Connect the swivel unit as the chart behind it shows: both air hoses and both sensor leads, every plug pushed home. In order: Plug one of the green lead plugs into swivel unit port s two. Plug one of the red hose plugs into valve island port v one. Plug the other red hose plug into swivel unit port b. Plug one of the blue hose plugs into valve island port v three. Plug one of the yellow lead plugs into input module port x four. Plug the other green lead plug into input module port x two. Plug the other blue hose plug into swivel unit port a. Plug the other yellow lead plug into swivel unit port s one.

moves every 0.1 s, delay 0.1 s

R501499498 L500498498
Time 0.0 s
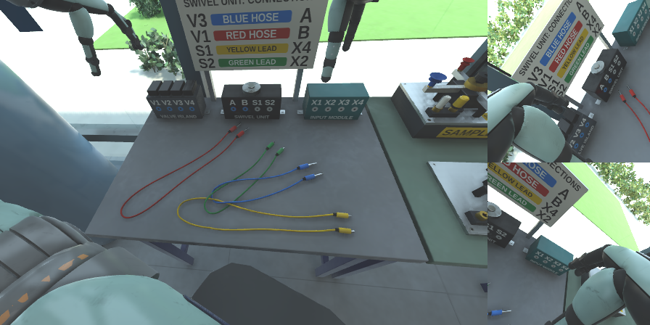C554 R532538326500600500545500589081t513490603i518589604m503590605e580494258 L440539343500600500455500411080t513510603i518411604m503410605e379539289 E527546

Lm500501500
Li498500500m500516499
R500498499 Li496500500m500537488
Li496500500m501547468
Li497500500m502537463
Lm501517472
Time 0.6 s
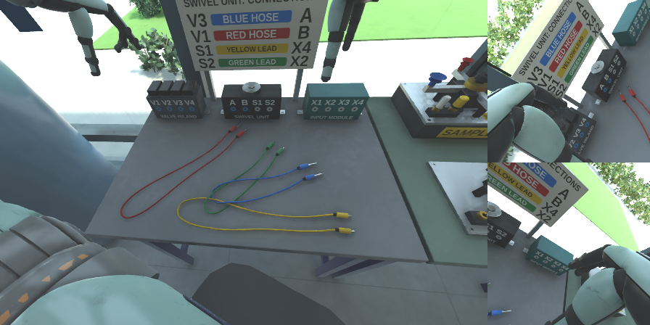C554 R532538327500600500545500589081t513490603i518589604m503590605e580494258 L440539343500600500455500411065t513510603i514411604m504454585e379539289 E527546

hold
Lm500502494
Lm500500496
Rm500499500
Ri498500500m500484499
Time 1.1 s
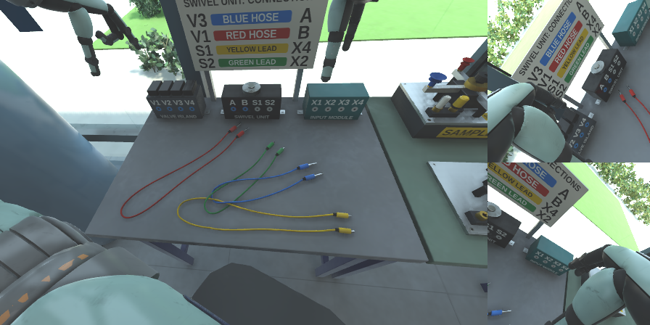C554 R532538327500600500545500589081t513490603i518589604m503590605e580494258 L440539343500600500455500411060t513511603i513411604m505464563e379539289 E527546

Ri496500500m500463488
Ri496500500m501452468
Ri497500500m502463463
Rm501483472
Rm501496487
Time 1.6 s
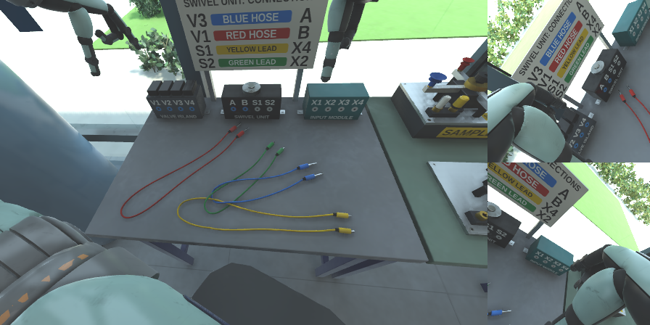C554 R532538327500600500545500589061t513490603i514589604m505538573e580494258 L440539343500600500455500411061t513511603i513411604m505463563e379539289 E527546

Rm500499494
Rm500500496
R501498498501502502500t500506501i500495501m500500497 L501498502501498498500t500494501i500505501
R501499499501505505500t500509500i499490498 L501498508503496496500t500491500i499510498
R502499501502510509500t500512495i500488494 L501496519505492491500t500488495i500512494
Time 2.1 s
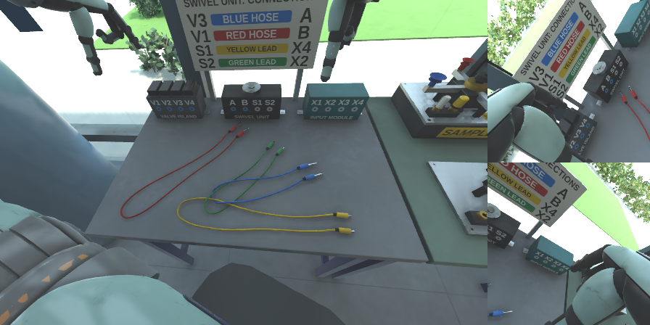C554 R532538327498600500547501588056t513492604i513586605m505537563e580494258 L440539344502600501457502410056t513508604i513414605m505463563e379539289 E527546

R502499503503516514500t500513488i500487486 L501495532508488486500t500487489i500513487
R503499504503522520500t500511487i500489488 L500494542512486482500t500489487i500511488
R505498505504527523500t500511491i500490493 L498492550516485480500t500489491i500510493
R507498505504530524500t500504499i500498500 L497489553519485480500t500497499i500502500
R508498505503530525500t501513497i502488496m500500498 L497488551521487481500t501487498i502512497m501500498
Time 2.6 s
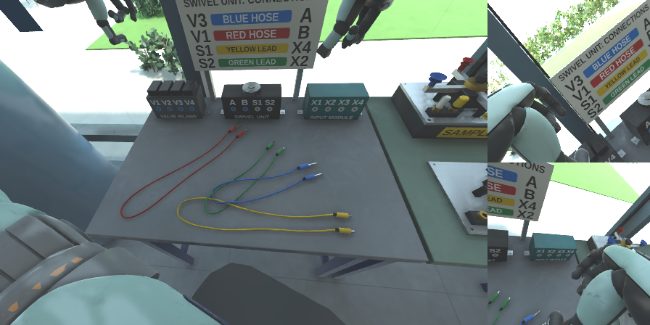C554 R532538330467593514575517564028t513511592i513566591m505537562e585499259 L440536367529593524484529406028t513489592i513434592m505463563e380544291 E527546

R510498505502530524500t500501499i500498500m501500500 L499488547523490484500t500498498i500502499m501500500
R511498505501531524500t500503498i501493498m500500499 L501488544524493486500t500500498i500501499
R513498505500532524500t500498500i499504502m500500501 L504488538524496489500t500501499i500499501m500500501
R514499504500532523500 L509488533524499491500t500500499i500498501
R515499503499532522500 L516490526524502494500t500499500i500499500
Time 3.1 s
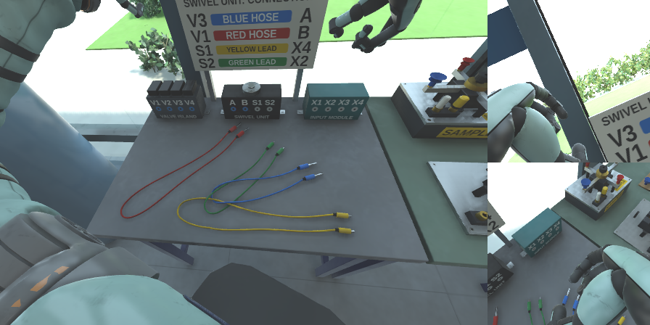C554 R538537335445571544582555515021t513516591i514561591m505537562e592506260 L441530393545565561508565425022t513485591i514438591m506463562e382550296 E527546

R516500503498532522500i500501500e510517503 L524492520524506497500
R517501502497533522500e510520504 L533494514524509500500
R518501502497533521500e510517501 L540498507523512502500
R519502500496532521500 L547502500522515505500
R518503499495532521500 L553506493521518508500
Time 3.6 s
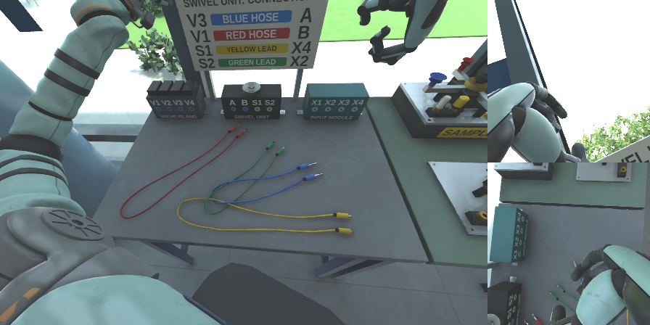C554 R547538338457552573547583469022t514515591i513563592m505537562e599515260 L458527403557535574500591457022t513485591i514436591m505463563e393566307 E527546

R519503498495533520500 L557512487519521510500
R519504497494533520500 L558519481516522512500
R518505496493533520500 L558525476514523514500
R518505495493533520500 L556530473512524516500
R518506494492533519500 L552534471510524518500
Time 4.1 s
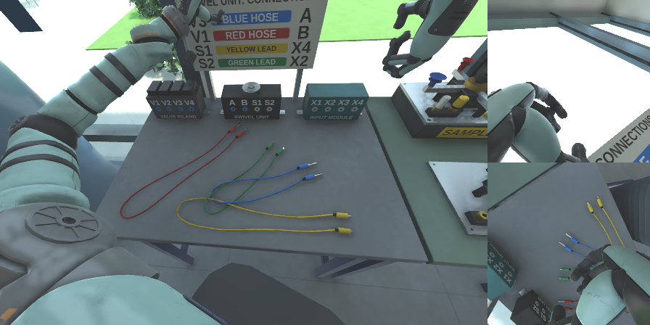C554 R558540337489551585484584448022t514515591i514563592m505537562e604523259 L490538394577529557469595494022t513485591i514436591m505463563e400562315 E527546

R518506493491533519500 L547538469508524520500
R517506492490533520500 L542542467507524522500
R516506492490532519500 L537545466506524523500
R515506491489532519500 L531549466504524526500
R514506490489532519500e506518498 L524553466504523529500
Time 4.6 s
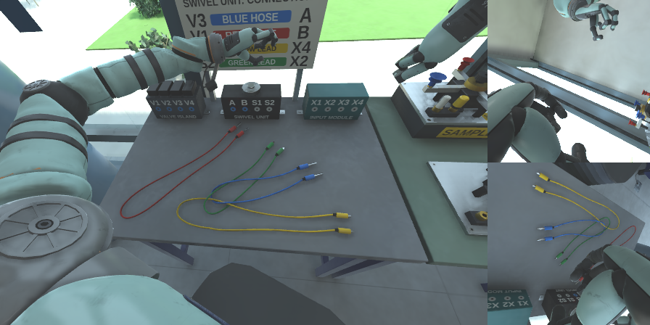C554 R568545334518567572427558464022t514515591i514563592m505537562e608531257 L514562377580554528440575527022t513485591i514436591m505463563e410551324 E527546

R514506490488532519500 L516554468503522531500
R513506490487532519500 L508554470502521533500
R512505490487532518500 L499552476502518535500
R511504490487532518500 L492548482502516536500
R510503490486532519500 L490541489502512533500
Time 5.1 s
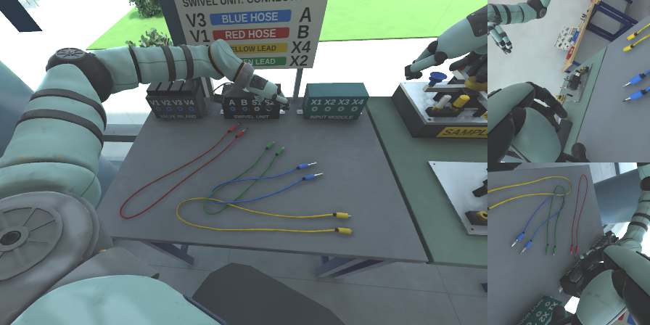C554 R575549328524589538403523509022t514515591i514563592m505537562e612539254 L517594361541591506424530557022t513485591i514436591m505463563e425543331 E527546

R510503490485531519500 L492535496503508527500
R508502491486528517500 L497530500502505518500
R506501493488524514500 L504524503501502510500
R504500495491518511500 L506518503501501505500
R503500496494512508500 L505512502
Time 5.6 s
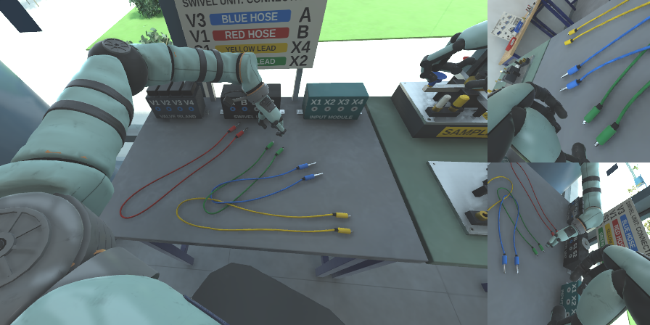C554 R579552323505600505417502556022t514515591i514563592m505537562e615545251 L514613361506600506425501566022t513485591i514436591m505463563e441541334 E527546

R501499497496507504500 L503506500
hold
hold
hold
L500498499
R500499499
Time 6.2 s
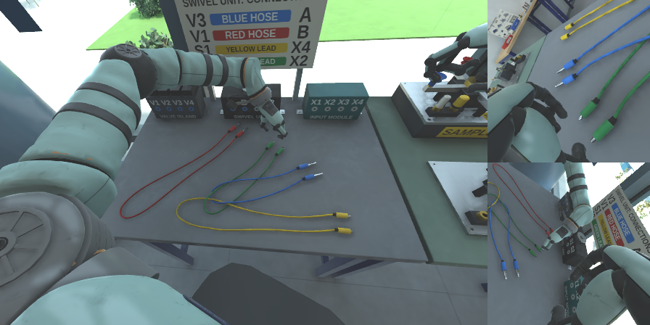C554 R580552322500600500422500563022t514515591i514563592m505537562e615547250 L516616362506600507425500566022t513485591i514436591m505463563e445544335 E527546

hold
R499498498 L500497498
L500496498
R500498498
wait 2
L496506495498500498500t500498500i500503500
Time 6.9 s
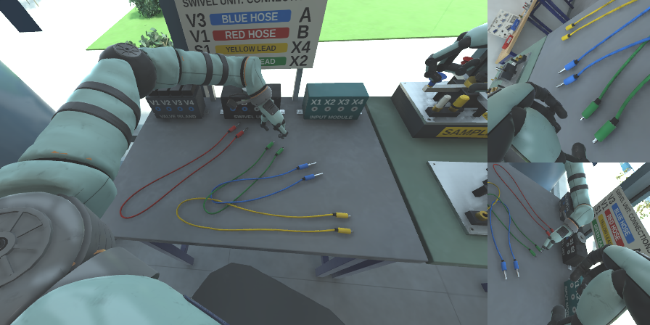C554 R580552322500600500422500563022t514515591i514563592m505537562e615547250 L516615361506600507425500566022t513485591i514436591m505463563e445543335 E527546

L493514491496501495500t501496500i501505500
L492521491496501494500t501495500
L493524492496501495500i501505500
L496520494i500505500
L498513497t500498500
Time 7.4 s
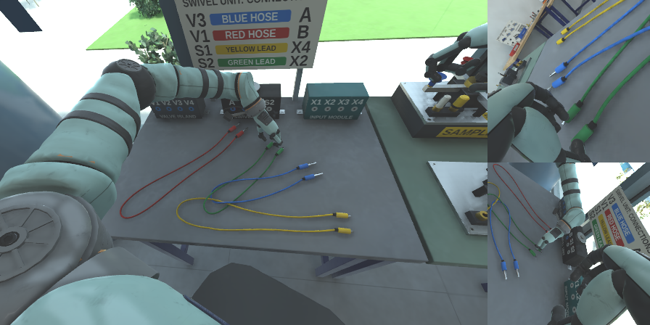C554 R580552322500600500422500563022t514515591i514563592m505537562e616547250 L513624358513599500426509567016t514481591i514441591m505463563e441551334 E527546

L499506498t500498500i500505501
Lt500497500i500505501
Lt500497500i500505500
Lt501496500i501506499
Li501506499
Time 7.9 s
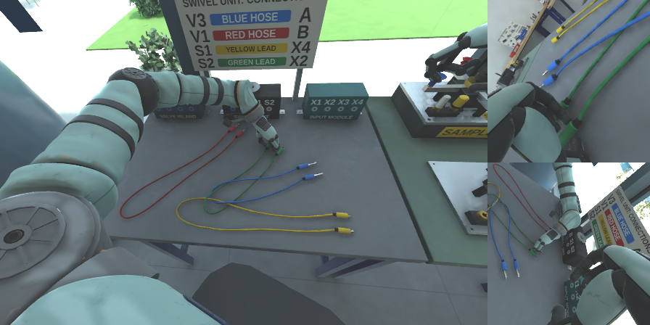C554 R580552322500600500422500563022t514515591i514563592m505537562e615547250 L513628358513599500427510567008t514477590i515448592m505463563e442554334 E527546

Lt501497500i501505500
L500499498i500501500
L500498498t500494497i501507495m500500499
L500495499t502485493i503514490m500500497
L500490499t503480488i505519485
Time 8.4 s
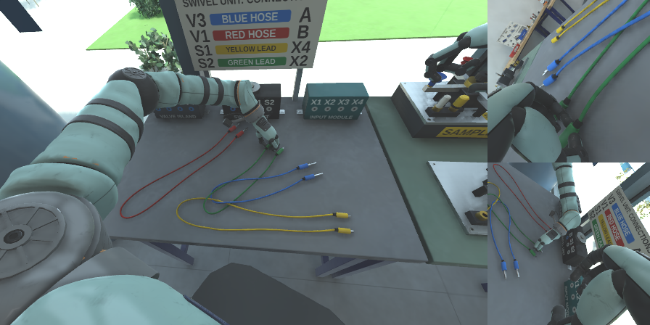C554 R580552322500600500422500563022t514515591i514563592m505537562e615547250 L513628357513599500427510567003t515474590i515453592m505463562e442554334 E527546

L500482498i504517487m500500497
R499498498 L499475498t503480488i505519486m500500497
L499470500500497500500t503480489
L500469500501492500500m500500497
L500473501502485501500
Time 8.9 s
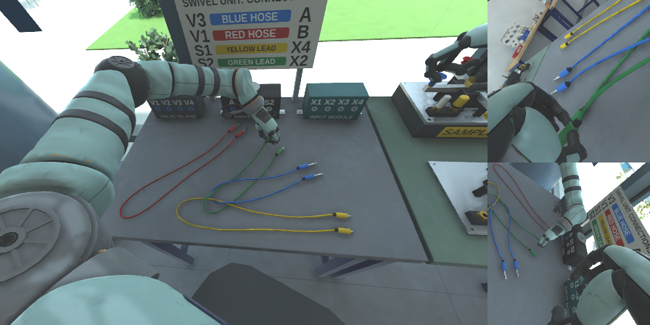C554 R580552322500600500422500563022t514515591i514563592m505537562e615547250 L513618358513599501425510566001t515472589i516454591m506463558e438547334 E527546

L499480503502478502500
L499487505503472503500m500500498
L499493507503470504500
L500501510502474503500
L501508512502481502500m500499498
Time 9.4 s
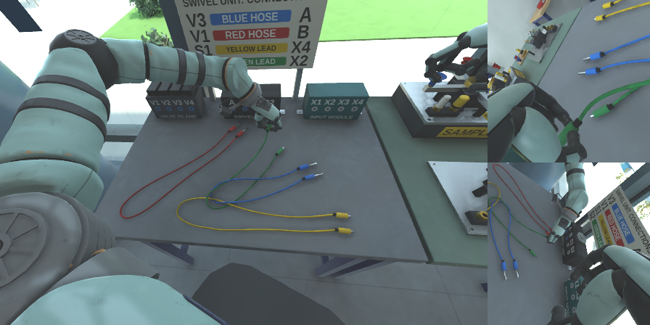C554 R580551322500600500422500563022t514515591i514563592m505537562e616547250 L512609361506599510404503528001t515472589i516454591m506463555e431535332 E527546

L501513513501489502500
L500515513500494501500
L500512509
L500507505
L500503502
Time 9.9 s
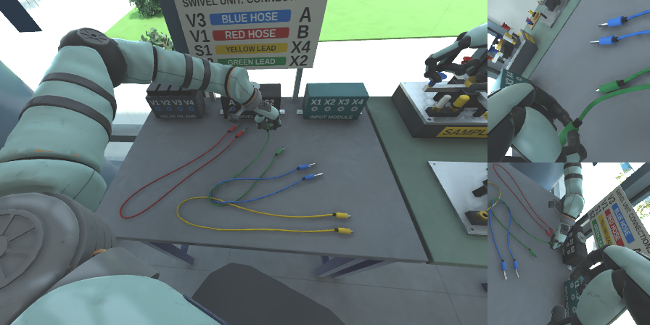C554 R580552322500600500422500563022t514515591i514563592m505537562e615547250 L512616368501599511400500508001t515472589i516454591m506462553e435537333 E527546

hold
hold
hold
L500498502
L501498507
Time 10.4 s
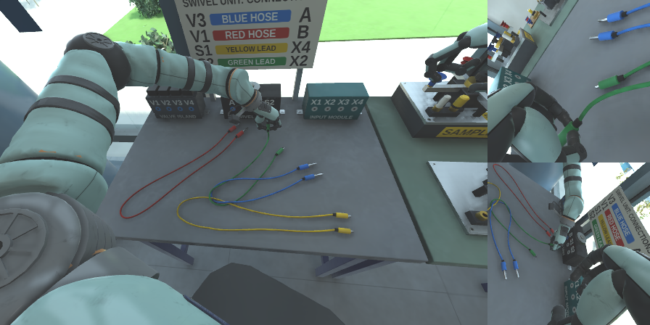C554 R580552322500600500422500563022t514515591i514563592m505537562e615547250 L513617369501599512400500508001t515472589i516454591m506462553e435538333 E527546

L502498513499500500500
L503498519
L503498522499500500500
L502499521498499500500
L502498518
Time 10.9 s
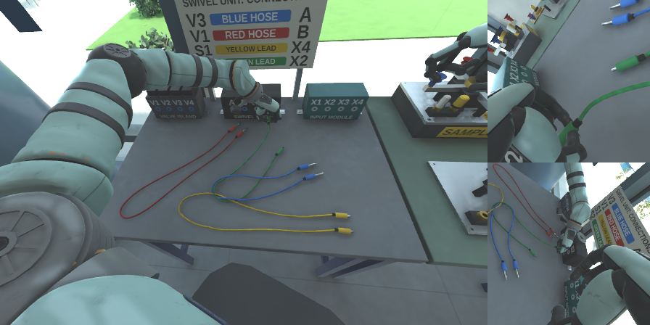C554 R580552322500600500422500563022t514515591i514563592m505537562e615547250 L514617380501600509400500508001t515472589i516454591m506462553e442544334 E527546

L501498514500500500500
L501498511
L501498509501502500500
L500498508502505500500
L500498507503507500500
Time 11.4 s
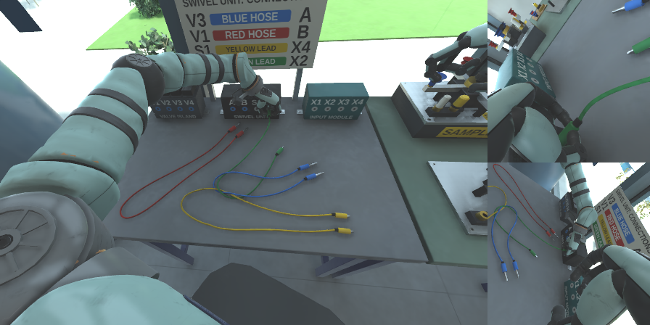C554 R580551322500600500422500563022t514515591i514563592m505537562e615546250 L515617386501600508401500510001t515472589i516454591m506462553e447548335 E527546

L499498507502507500500
L499499507501507500500
L499499508501506500500
L499499508
L499499506t499481489i505520484
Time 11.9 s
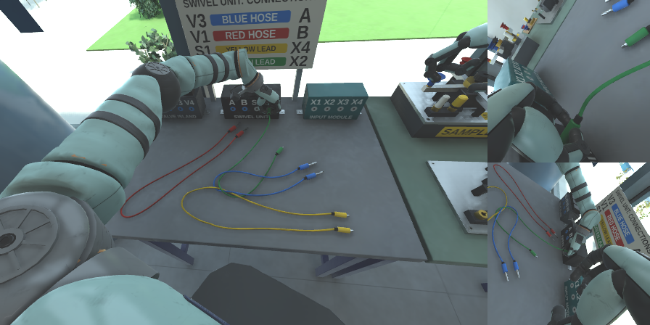C554 R580552322500600500422500563022t514515591i514563592m505537562e615547251 L515617390503599510403500523001t519471589i516454591m506462553e454552335 E527546

L498498505
L497499504
hold
L497499502500495501500
L498499499500490501500
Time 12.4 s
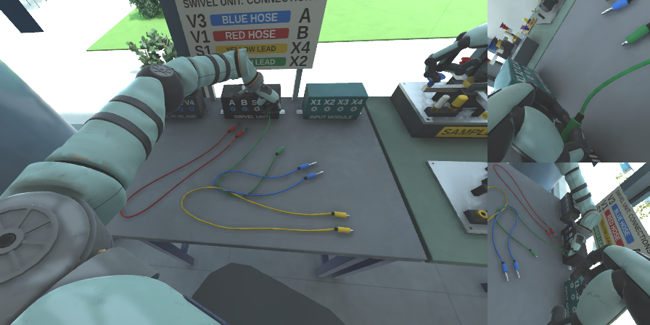C554 R580552322500600500422500563022t514515591i514563592m505537562e615547251 L515617391503599511402500522001t520471589i516454591m506462553e455553335 E527546

L499499497500491500500
L499498496500493499500
hold
hold
hold
